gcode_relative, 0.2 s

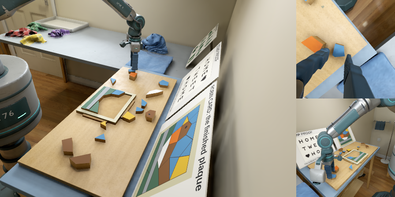R 279 643 57, 0 0 -100, -70 72 0, 46. Camera 887 -199 554, -41 71 -58, 83 55 9

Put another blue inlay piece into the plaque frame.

G91 G1 X1.0 Y0.4 Z-4.8
